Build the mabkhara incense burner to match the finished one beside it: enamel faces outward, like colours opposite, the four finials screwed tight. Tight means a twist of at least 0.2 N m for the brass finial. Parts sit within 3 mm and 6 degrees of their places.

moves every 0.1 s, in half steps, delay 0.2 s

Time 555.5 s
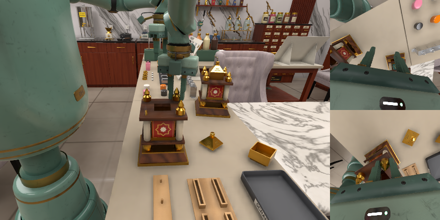C526 R510555382500600501596500472025e499471316 L497536442500600499552501585054e441482488

hold
R498498499500500500497
R498498499500500500497
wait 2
R500498500500518500500
R500498500500550500497
R500498500500570500500
R498498499500576500500
R498498499500578500500
R498498499500578500500
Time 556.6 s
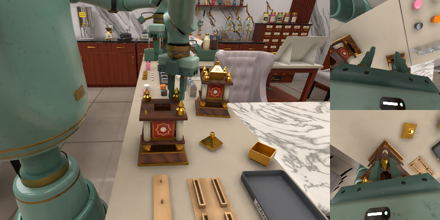C526 R510555382500600501578500437025e500472316 L497536442500600499552501585054e441482488

R498498499500578500500
R498498499500576500500
R498498499500576500500
R498498499500576500500
R498498499500578500500
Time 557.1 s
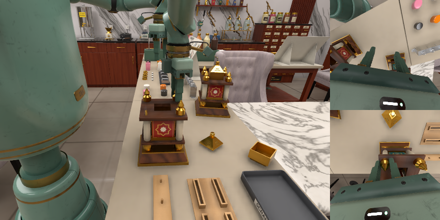C526 R510556382501600501514500401025e500473315 L497536442500600499552501585054e441482488

R498498499500578500500
R498498499500578500500
R498498499500578500500
R498498499500576500500
R498498499500578500500
